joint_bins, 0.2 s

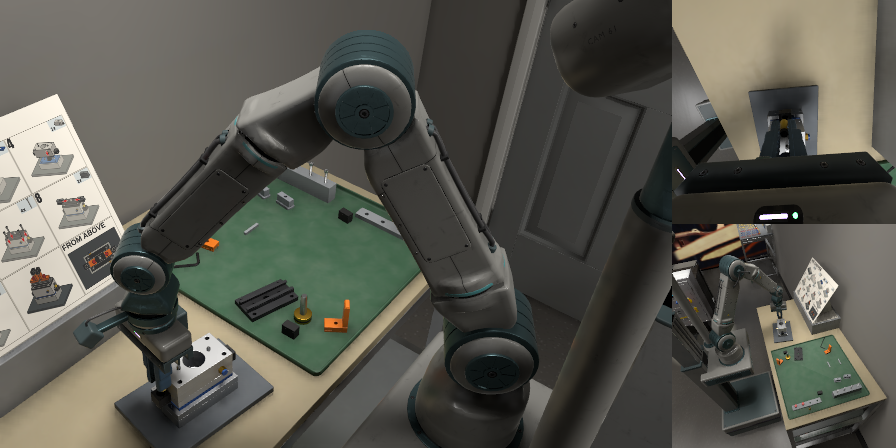R joints -29 25 3 118 -2 38 -48, 433 228 106, 0 0 -100, 99 -15 0, 10. Torso joints 505. Base. Camera -101 662 922, 41 -67 -62, -81 -58 8

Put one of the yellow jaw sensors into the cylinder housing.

127 129 127 128 127 126 129 0 128 128 128 128
